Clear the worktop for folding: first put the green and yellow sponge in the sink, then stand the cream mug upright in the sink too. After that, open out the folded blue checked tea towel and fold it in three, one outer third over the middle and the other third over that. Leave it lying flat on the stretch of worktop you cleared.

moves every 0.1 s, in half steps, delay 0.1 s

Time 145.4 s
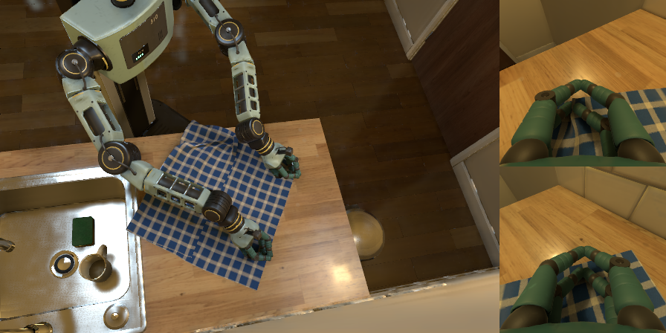C567 R544775300568557454444500417000t519498631i519507633m481505632r481496632e437745359 L567776364571560463454499411000t519502631i519493632m481478629r481493626e511729459

R489492479t500471501i500528499m500530500r500469499 L484480473496500499500
R489496479t500468501i500532500m500532500r500467500 L486490482498500500500
R491498485t500476500 L489500493
hold
R498500500
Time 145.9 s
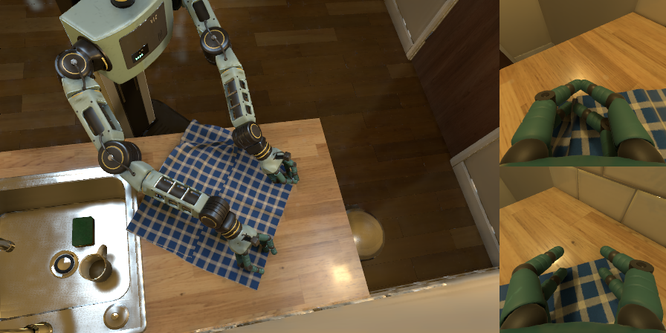C567 R542775295568557454444500417054t519464631i519534631m481535631r481465632e438743359 L565774359570560462454498411000t519502631i519493632m481478629r481493626e500731452

R499502504
hold
Ri500501500 L496498507
hold
hold
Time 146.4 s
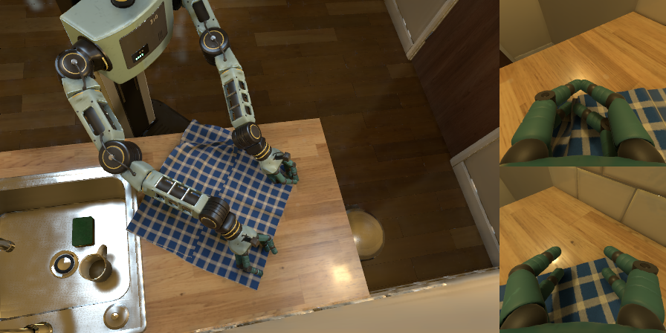C567 R542775295568557454444500417059t519462631i519538631m481538631r481462631e438743359 L565775359571560462454498411000t519502631i519493632m481478629r481493626e499732452

hold
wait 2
R497500505
R495502505502500500500
R493504504
R493504504
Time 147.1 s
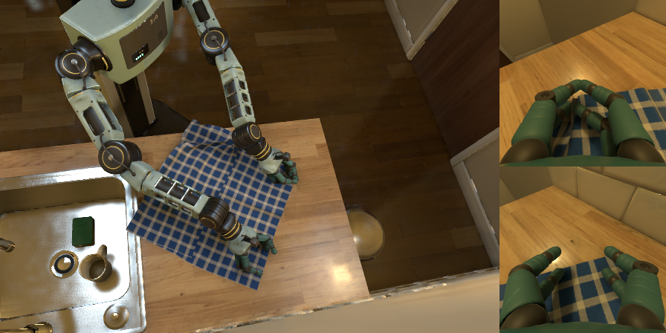C567 R542776295568557454444500417059t519462631i519538631m481538631r481462631e438743359 L565775359571560462454498411000t519502631i519493632m481478629r481493626e500732452

R495504505
R497504505
hold
R499504504
R499504504
hold
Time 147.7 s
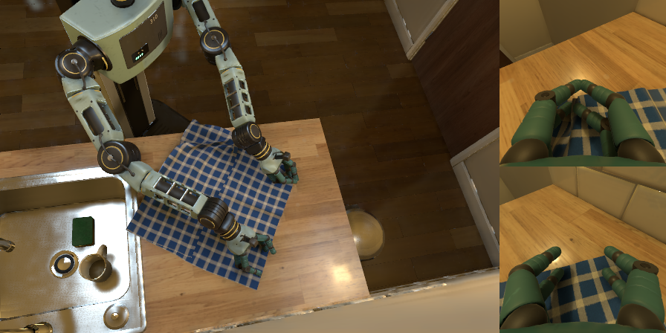C567 R541776295568557454444500417059t519462631i519538631m481538631r481462631e437744359 L565775359571560462454498411000t519502631i519493632m481478629r481493626e500732452

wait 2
R499504506502500499500t500505500i500495500m500495500r500505500
R499502506
Rt500505500i500495500r500505500
Rt500505500i500495500r500505500
Rt500505500i500495500r500505500
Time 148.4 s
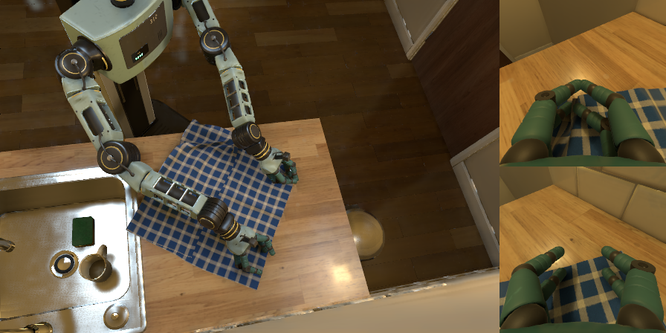C567 R541776295568557455444501417050t519467631i519533631m481538631r481467631e437744359 L565775359571560462454498411000t519502631i519493632m481478629r481493626e500732452

Rt500505500i500495500m500499500r500505500
Rt500505500i500495500r500505500
R499502506t500505500i500495500r500506500
Rt500505500i500495500m500499500r500506500
Rt500505500i500494500m500499500r500506500
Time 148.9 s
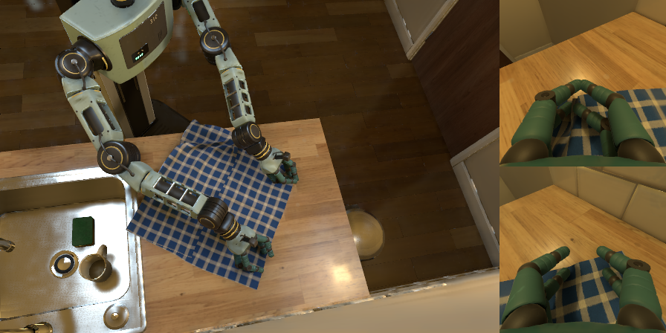C567 R541776296568557455444501417035t519475631i519526631m481538631r481473631e437744359 L565775359571560462454498411000t519502631i519493632m481478629r481493626e500732452

Rt500505500i500494500r500506500
R499502504t500505500i500494500r500506500
Rt500505500i500494500r500506500
Rt500505500i500494499m500499500r500506499
Rt500505500i500494500r500506499
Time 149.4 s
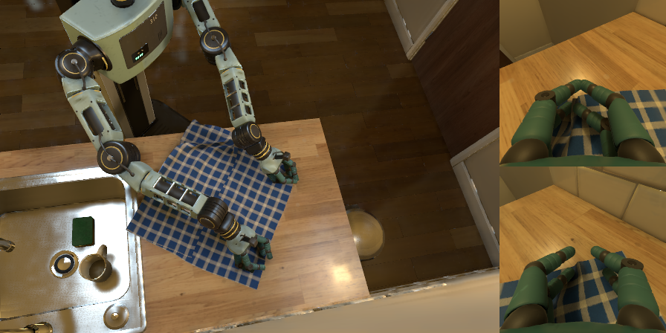C567 R541776296568557455444501417019t519483631i519518631m481539631r481480632e437744359 L565775359571560462454498411000t519502631i519493632m481478629r481493626e500732452

Rt500505500i500495500r500506499
Rt500505500i500495500r500505500
Rt500505500i500495500r500505500
Rt500505500i500495500r500504500
Rt500505500i500495500r500505500
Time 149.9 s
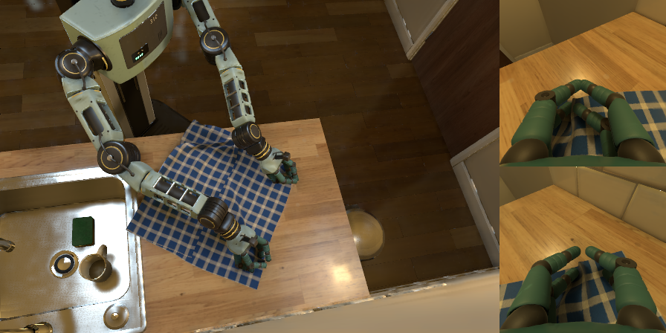C567 R541776296568557455444501417004t519491631i519511631m481538631r481486631e437744359 L565775359571560462454498411000t519502631i519493632m481478629r481493626e500732452

Rt500505500i500495500r500505500
Rt500505500i500495500r500505500
Rt500505500i500494500r500506500
Rt500505499i500493499r500506499
Rt500505499i500492499r500507500
Rr500507499
Rr500507499
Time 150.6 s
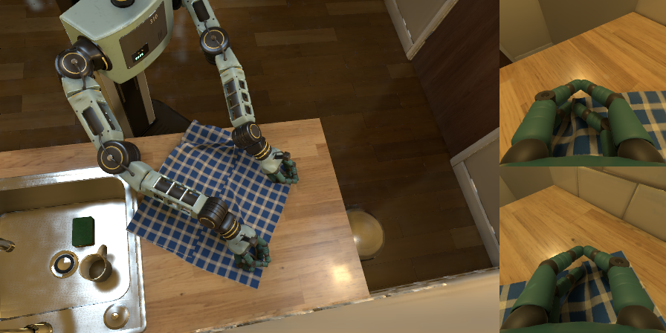C567 R542776296569557455444502417000t519495633i519507634m481538631r481493632e437744359 L565775359571560462454498411000t519502631i519493632m481478629r481493626e500732452

R498502501t500508496i500488494m500493500r500508496
Rt500518490i500473484m500476496r500522487
Rt500527482i500460470m500461488r500534474
Rt500533476i500454459m500455480r500535468
Rm500467483r500523479
Rt500531477r500520481
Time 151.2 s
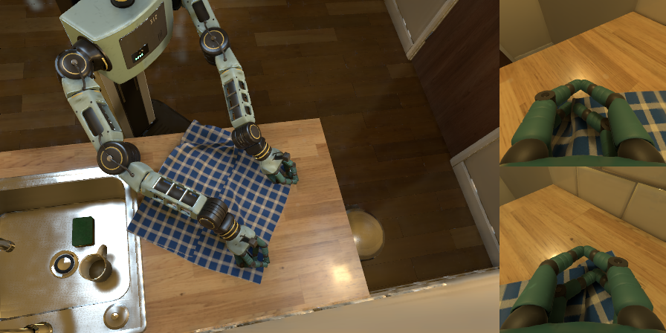C567 R541776296568557455444502417000t519497631i519506633m481521629r481513621e437744359 L565775359571560462454498411000t519502631i519493632m481478629r481493626e500732452

hold
Rr500520481
hold
R499500504
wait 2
R498500501
R492500492
R484500482
